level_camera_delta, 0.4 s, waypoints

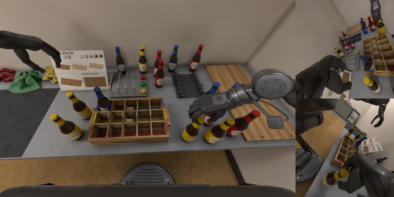R 213 409 210, 0 100 0, -100 0 9, 43, tips 15 18 124, 21 76 126, 4 76 126, -13 76 122, -27 78 110. L -379 277 369, 7 100 5, -82 9 -57, 40, tips 15 -19 125, 21 -74 125, 4 -74 126, -13 -75 122, -28 -76 110. Base. Head 0 52. Camera 1422, 0 79 61, 100 0 0

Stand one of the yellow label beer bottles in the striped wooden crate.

R500507500500500500501t500500500i500500500m500500500r500499500l500500500 L500500500500500500501t500500500m500500500r500500500l500501500 B500500500 E499500
